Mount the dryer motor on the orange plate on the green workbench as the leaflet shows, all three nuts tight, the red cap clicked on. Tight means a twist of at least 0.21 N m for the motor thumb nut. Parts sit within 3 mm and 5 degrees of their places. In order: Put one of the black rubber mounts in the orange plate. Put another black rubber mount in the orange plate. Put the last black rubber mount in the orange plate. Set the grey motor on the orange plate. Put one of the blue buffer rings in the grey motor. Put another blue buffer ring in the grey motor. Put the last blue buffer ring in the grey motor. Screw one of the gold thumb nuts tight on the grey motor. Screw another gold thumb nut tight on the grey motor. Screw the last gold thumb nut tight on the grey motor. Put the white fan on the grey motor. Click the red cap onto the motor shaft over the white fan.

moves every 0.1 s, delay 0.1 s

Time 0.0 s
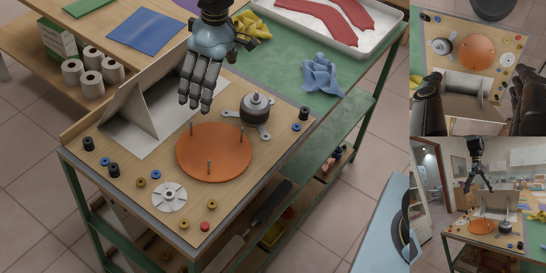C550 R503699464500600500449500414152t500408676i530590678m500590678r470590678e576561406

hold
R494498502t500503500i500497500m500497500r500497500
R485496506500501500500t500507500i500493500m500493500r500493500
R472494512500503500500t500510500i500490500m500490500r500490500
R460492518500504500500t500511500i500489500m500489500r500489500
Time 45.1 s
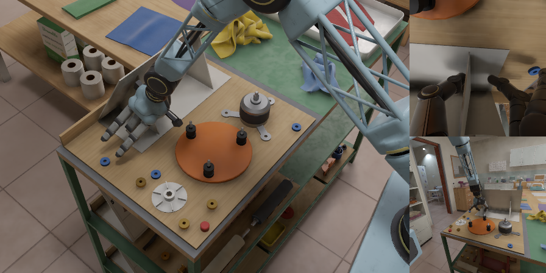C550 R453760484469592525437500423044t500465676i530625657m500532677r470622659e528603427

R523469485497501497500
R526469485497504496500
R532471491495511494500e515472480
R538472498493518493500e513476481
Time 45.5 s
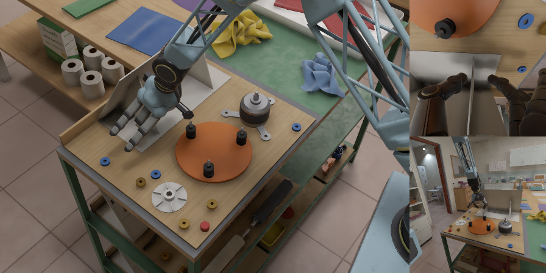C550 R463747479474594523433500425044t500465676i530625657m500533678r470622659e536591422

R544475505491525493500e512480485
R548477510489531493500
R551480513488533493500
R551481515488533494500
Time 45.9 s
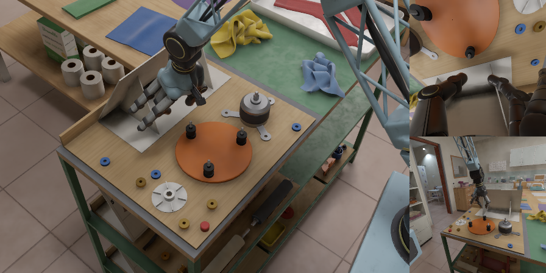C550 R482737481490598517410499456044t500465676i530625657m500533678r470622659e542582416

R549483515488531496500
R545484513489528498500
R534489510492521499500
R521494506495514499500
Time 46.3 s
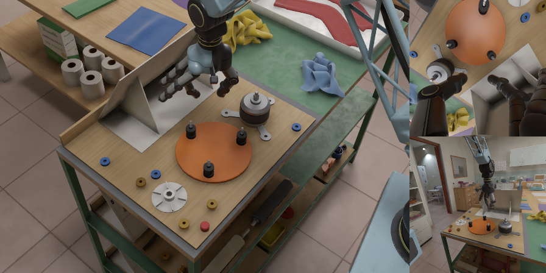C550 R502730486499600504400499498044t500465676i530625657m500533678r470622659e550578418

R509498502497507499500
hold
hold
R500500500
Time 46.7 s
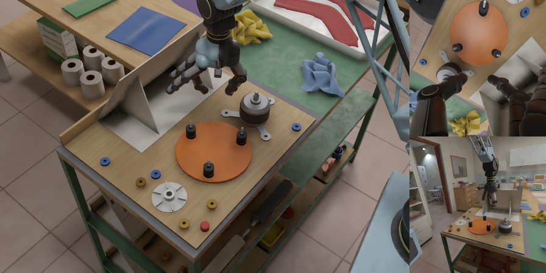C550 R506729487500600500400500506044t500465676i530625657m500533678r470622659e552578419

hold
Rt500492503i500495504m500508502r500499501
Rt500474506i500485512m500521503r500491507
Rt500454504i500474518m500543503r500480514
Rt500450498i500473516m500546499r500472516
Rt500465496i500478512r500476513
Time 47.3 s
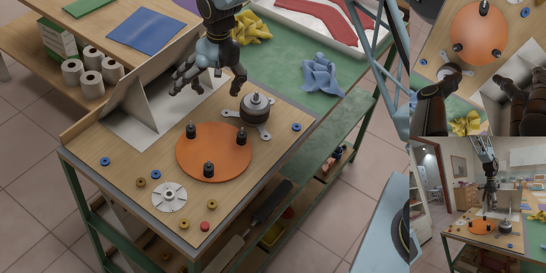C550 R506729487500600500400500506083t500445681i530613666m500552682r470614666e552578419

Rm500520496r500485507
Rt500489496m500510497
hold
R502500501500501500500t500498498i500497500m500500499r500498500
